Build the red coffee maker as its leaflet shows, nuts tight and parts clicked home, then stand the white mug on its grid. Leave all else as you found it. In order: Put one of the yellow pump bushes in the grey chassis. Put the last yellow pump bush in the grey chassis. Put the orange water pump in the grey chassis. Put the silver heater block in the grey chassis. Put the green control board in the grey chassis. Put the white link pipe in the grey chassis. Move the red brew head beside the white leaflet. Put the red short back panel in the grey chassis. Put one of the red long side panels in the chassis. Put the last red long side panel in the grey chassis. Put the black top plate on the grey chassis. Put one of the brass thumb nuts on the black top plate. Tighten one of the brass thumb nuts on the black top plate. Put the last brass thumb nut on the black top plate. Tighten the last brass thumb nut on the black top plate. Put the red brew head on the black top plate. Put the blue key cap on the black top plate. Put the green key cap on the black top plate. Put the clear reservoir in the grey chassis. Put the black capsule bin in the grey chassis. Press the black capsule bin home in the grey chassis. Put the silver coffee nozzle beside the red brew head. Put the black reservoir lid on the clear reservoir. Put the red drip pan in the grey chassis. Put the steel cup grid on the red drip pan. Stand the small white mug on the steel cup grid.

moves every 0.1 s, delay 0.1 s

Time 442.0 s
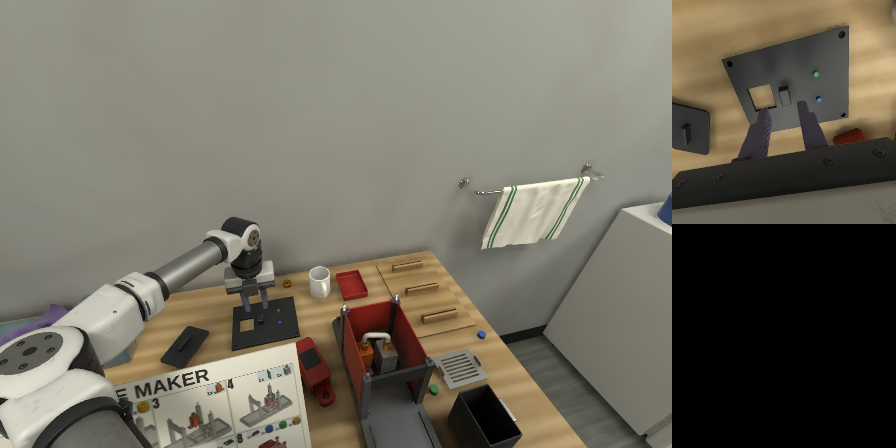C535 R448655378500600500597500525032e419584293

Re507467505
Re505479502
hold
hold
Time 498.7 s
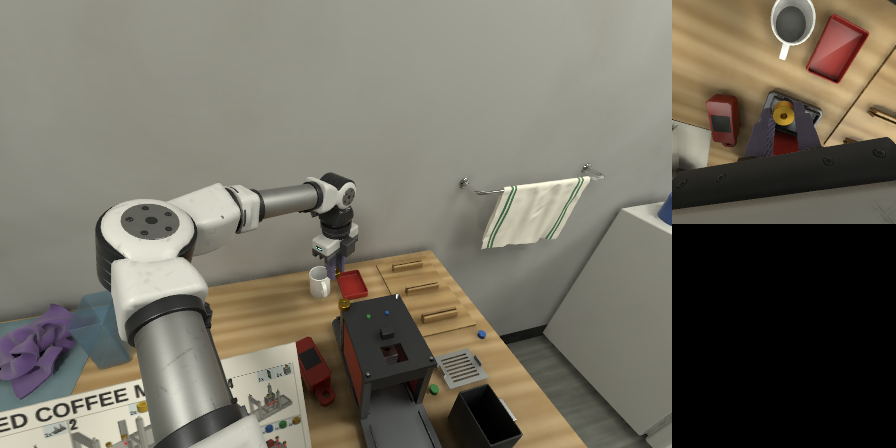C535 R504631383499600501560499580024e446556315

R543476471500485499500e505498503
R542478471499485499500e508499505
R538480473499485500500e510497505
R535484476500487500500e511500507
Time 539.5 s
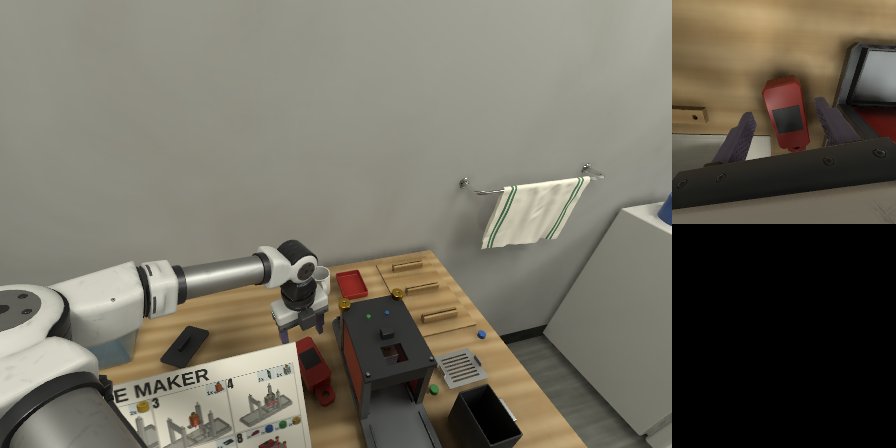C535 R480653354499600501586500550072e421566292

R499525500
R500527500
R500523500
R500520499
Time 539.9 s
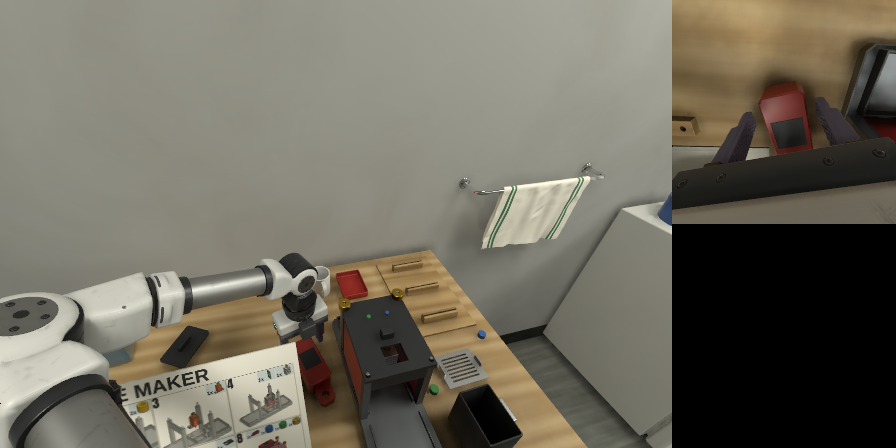C535 R480664354500600500586500550072e421572294

R499516499500501500500
R500509500
hold
hold
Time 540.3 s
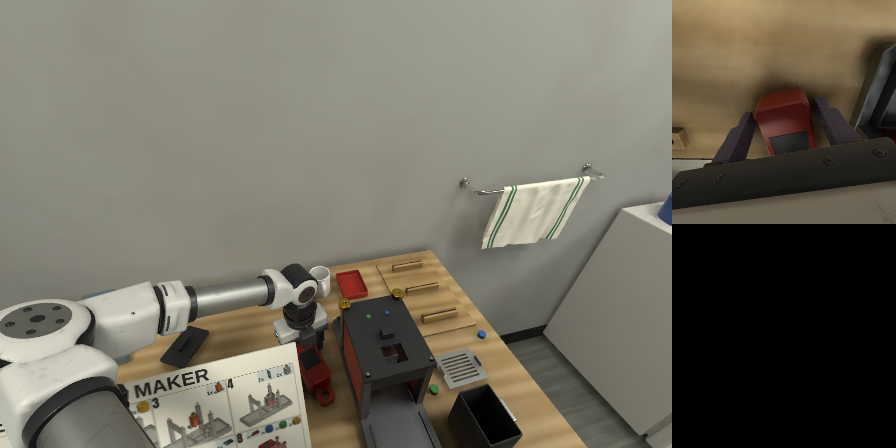C535 R480668354500600500587500550072e421575295

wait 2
R500500500501500500460
R500500500501500500460
R500500500500500500460
hold
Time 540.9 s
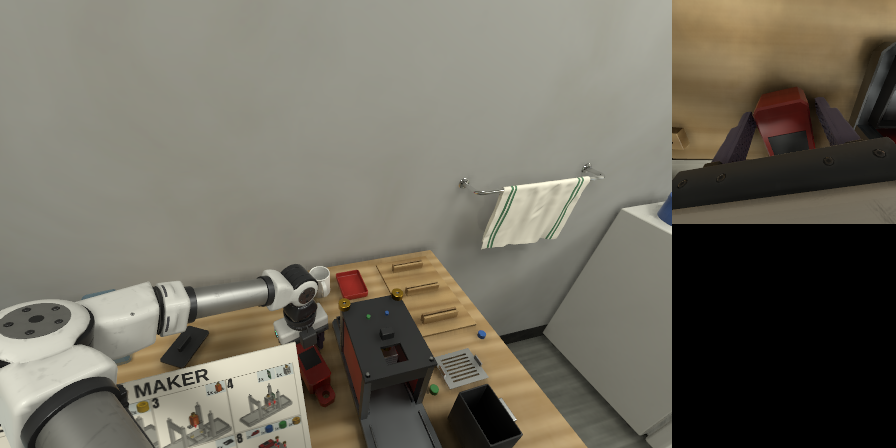C535 R480668354500600501587500550072e421575295

R500500500500500500460
R500500500500500500490
R500499500500500500490
R500492500500500500490
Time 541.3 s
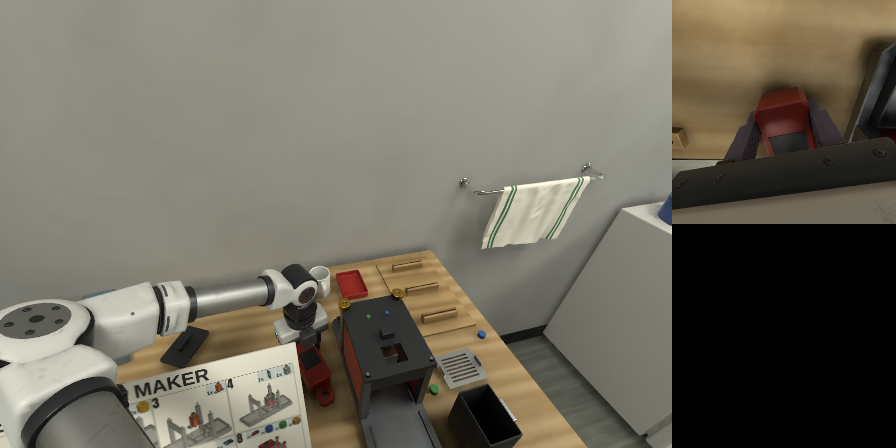C535 R480668354499600501587500550054e421575295

R500484500
R500477500
R499475500
R499483500
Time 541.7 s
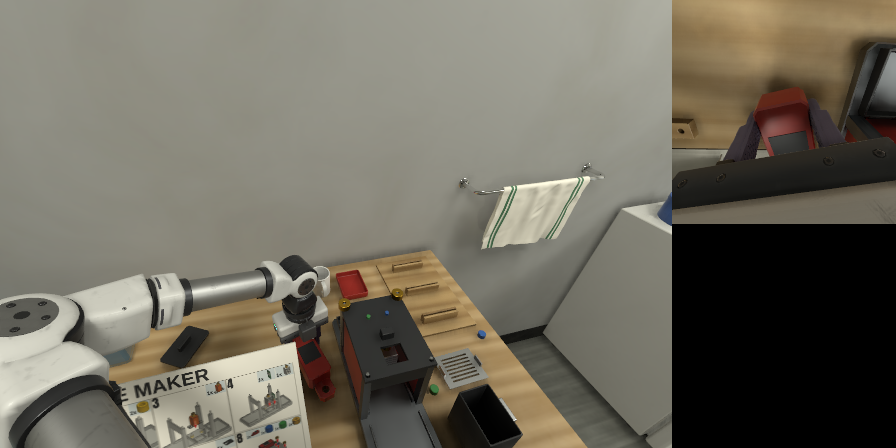C535 R480659354499600501587500550054e421570293

hold
hold
hold
hold
R500482500
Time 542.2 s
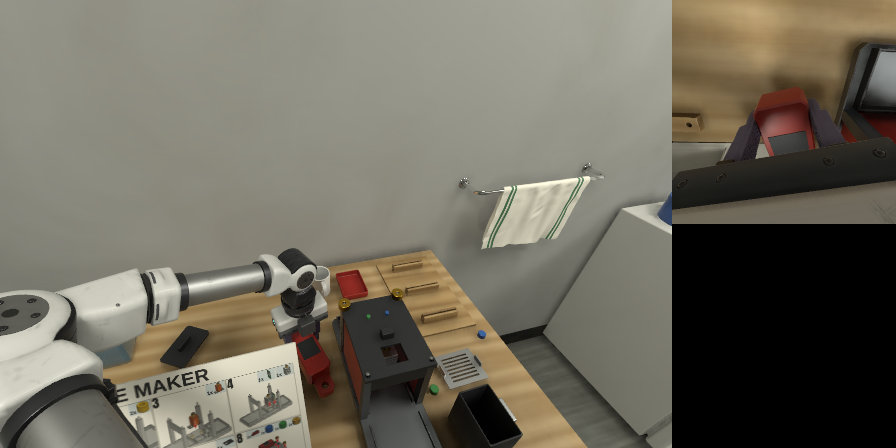C535 R480658354499600501587500550054e421569293

R500463500
R500449499499502500500
R502444499499504500500
R507442498500506500500e502479491
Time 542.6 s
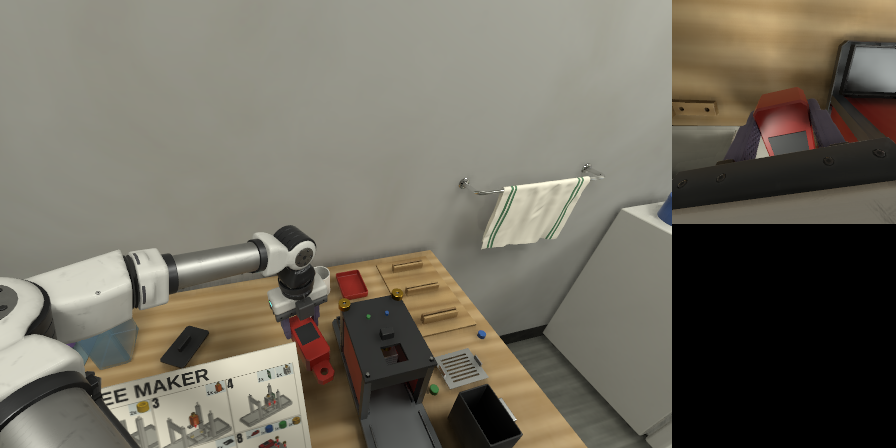C535 R480641354499600501588500548054e421562290

R515444495500506500500e501490496
R527451489499506500500e506492505
R540461485499507500500e509498514
R549475481500507500500e513501521
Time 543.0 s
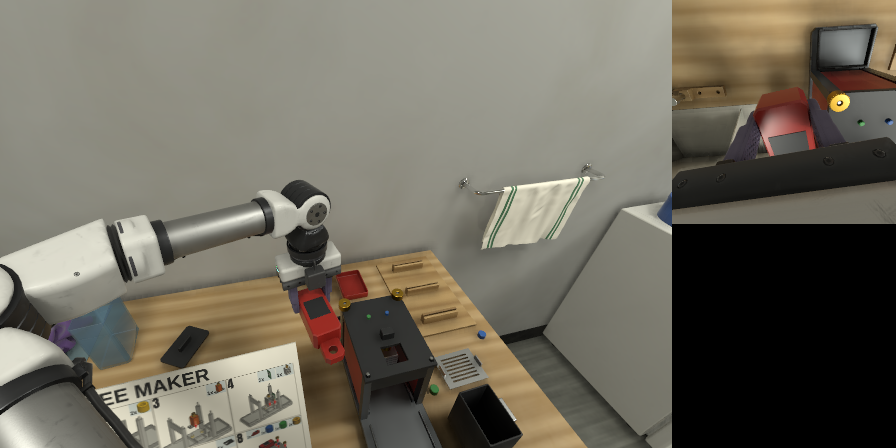C535 R489619351499600501592500540054e422555288

R553485479500507500500
R552492479499506499500
R548496481499506499500e523502528
R540501484500505499500e519513527
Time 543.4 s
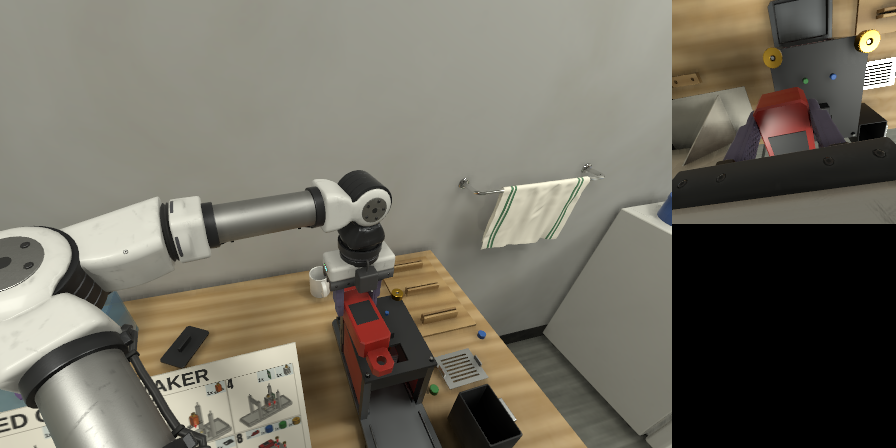C535 R511613342500600501595500530054e430553298

R531505487500504500500e516511522
R521509491500503500500
R513511495
R506508498
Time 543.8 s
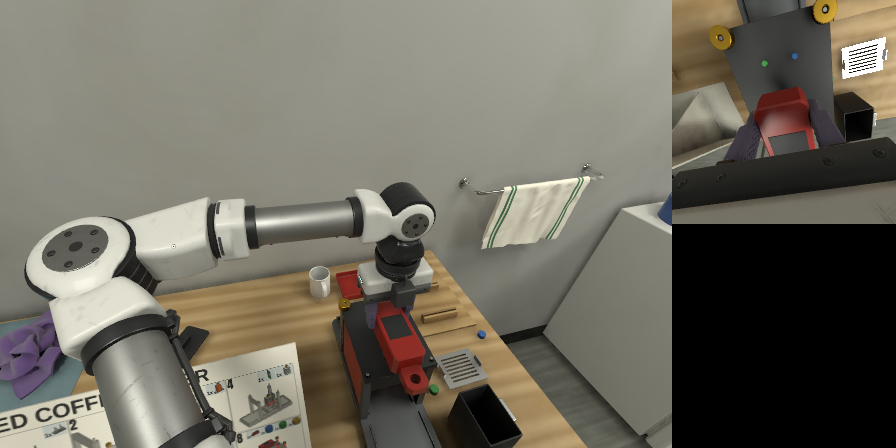C535 R523616337499600502597500525054e437557308

hold
hold
hold
R499501500
R499503501
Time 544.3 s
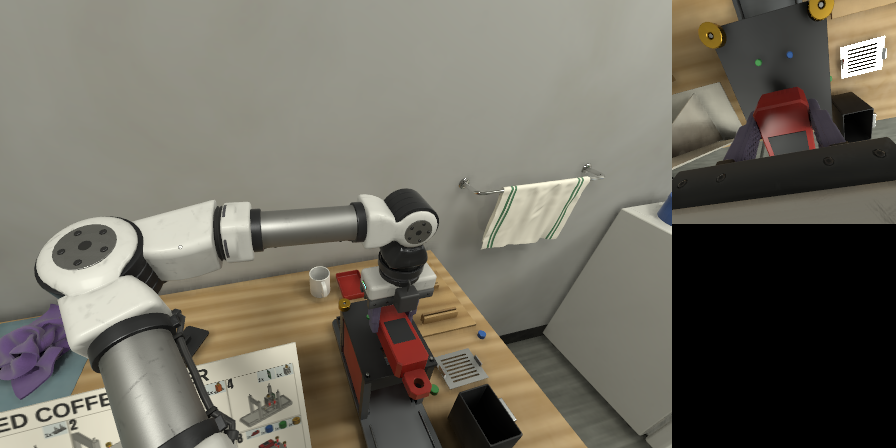C535 R524617337500600502597500525054e438558309

R499506501
R500508500
R500508499
R500506500
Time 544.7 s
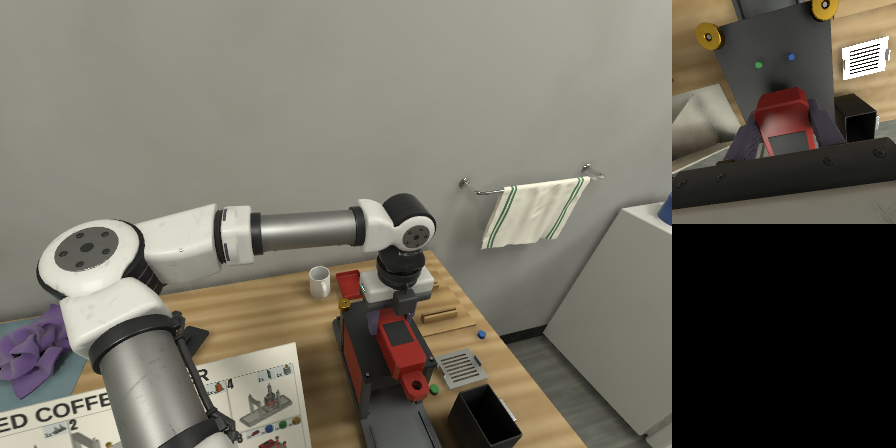C535 R524620337500600501597500525054e438559309

hold
R500501500
hold
R499500500
R499501500
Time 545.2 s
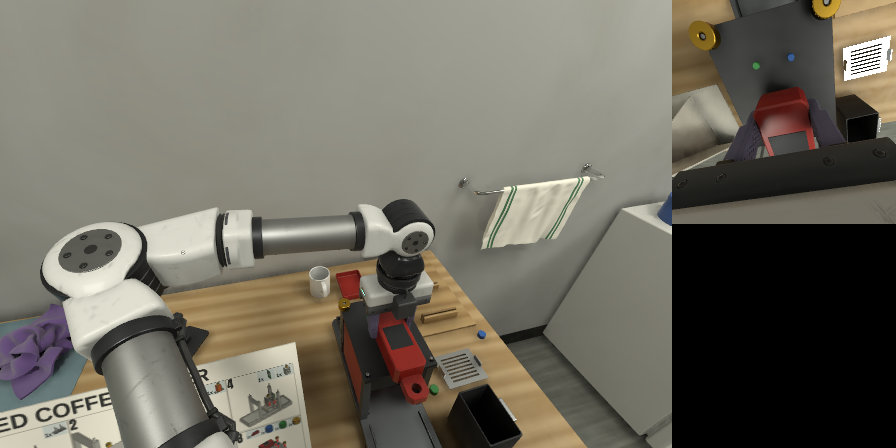C535 R524622337500600502597500525054e438560310

R499505500
R499510500
R499512500
R499511500
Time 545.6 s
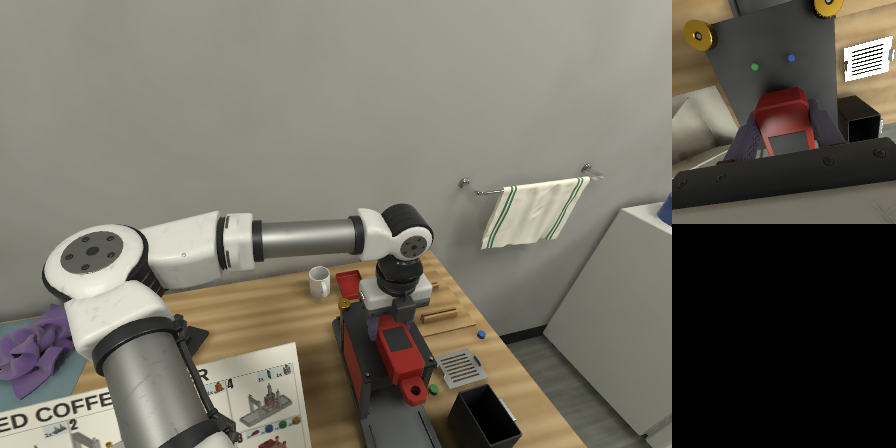C535 R524624337500600502597499525054e437561310

R499512500
R499512500
hold
R499509500499500500500
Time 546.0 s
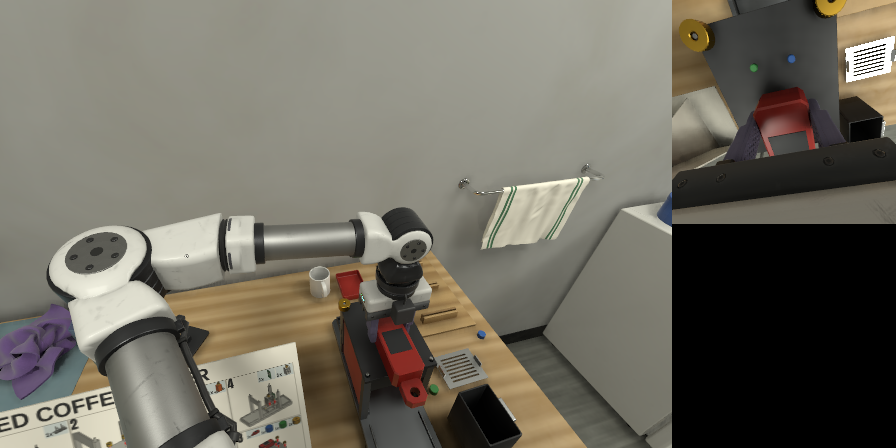C535 R524625338500600502597500525054e438561311

R499506500
R499502500
hold
hold
R499501500
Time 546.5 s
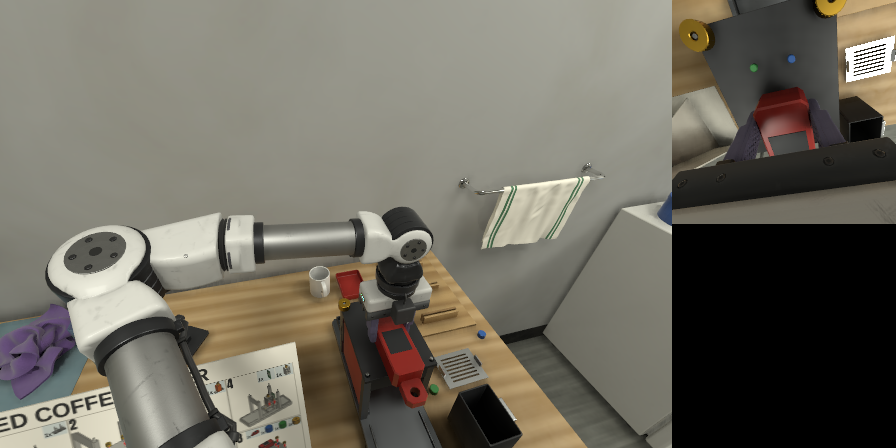C535 R524625338500600502597500525054e438561310

R499499500
R499498500
R499496500
hold
hold
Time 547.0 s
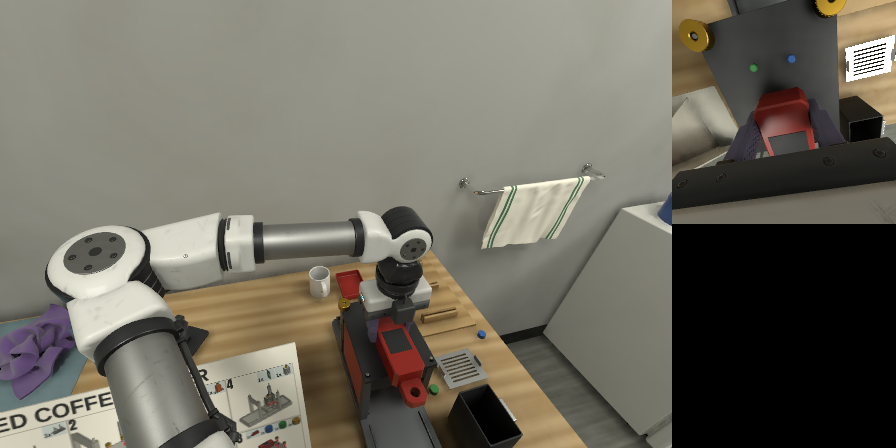C535 R524625337500600501597500525054e437561310

R499497500500500500510
R499497500500500500507
hold
hold
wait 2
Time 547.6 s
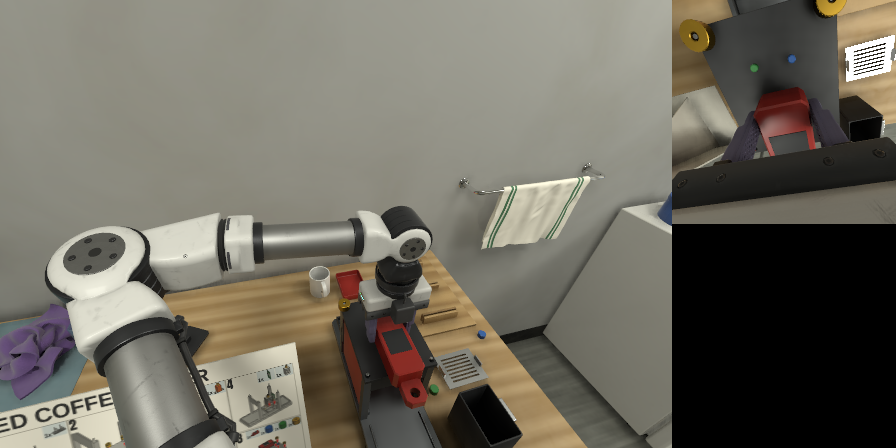C535 R524624337500600501597500525061e437561310

R501492500
R501476500
R503463501500499500500
R508458504500496500500
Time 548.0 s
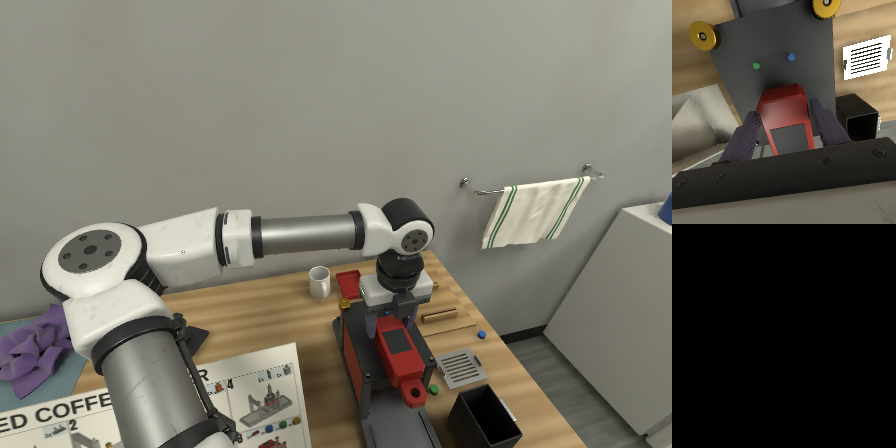C535 R524619337500600501597500525061e438559309

R521473509500493500500
R536499516500490500500
R544520520500489501500
R545528521500489500500
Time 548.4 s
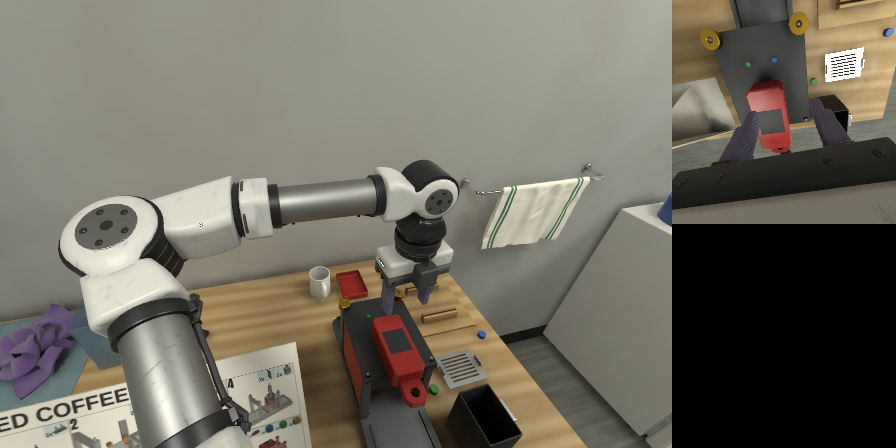C535 R535610343500600501593500536061e451553317

R544531520500490500500
R543532519501490500500
R544532519501489499500
R544532520500489499500
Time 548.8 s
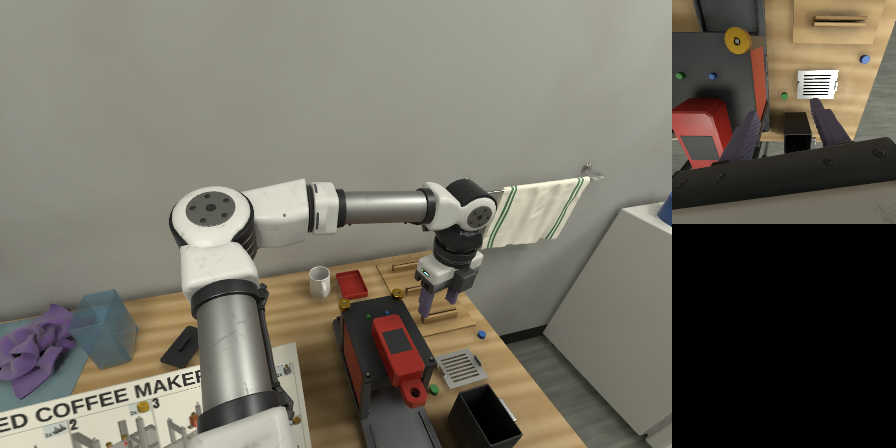C535 R552621350499600500587500548061e465557325

R544532520500489500500
R544532520501489500500
R544532520501490499500
R543533519501490499500
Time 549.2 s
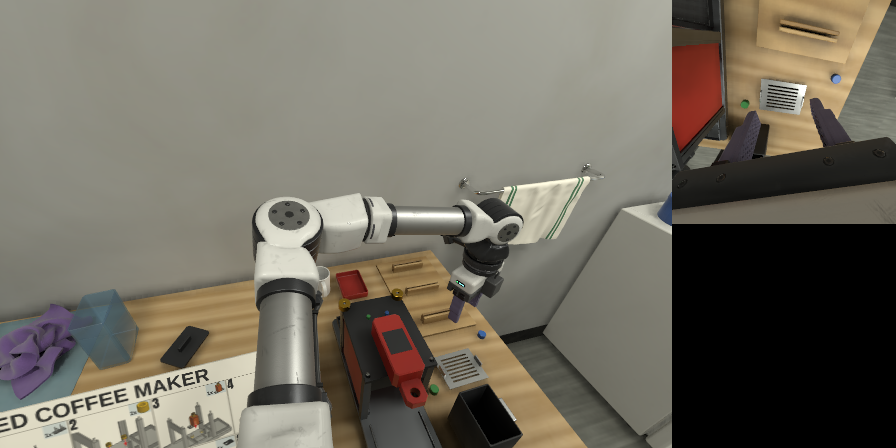C535 R573636360500600500577500564061e490568333

R540533518501490499500
R535532516501491500500
R527531512501492500500
R518529508501494499500
